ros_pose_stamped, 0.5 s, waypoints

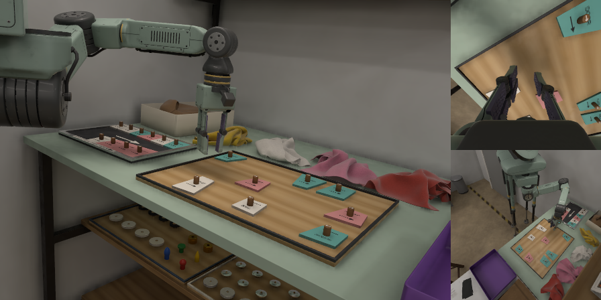R 618 120 80, -1 1 -100, 100 -1 -1, 32. Base. Camera 248 -711 319, 43 86 -26, 90 -42 9
pose: {position: {x: 0.6184, y: 0.1204, z: 0.0800}, orientation: {x: -0.710, y: -0.704, z: 0.000, w: 0.004}}
gripper: {position: 0.0317}
base: {forward: 0.0000, left: 0.0000, turn_left: 0.000}

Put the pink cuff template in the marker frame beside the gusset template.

pose: {position: {x: 0.6850, y: 0.0235, z: 0.0668}, orientation: {x: -0.710, y: -0.704, z: -0.001, w: -0.001}}
base: {forward: -0.0002, left: -0.0002, turn_left: 0.000}
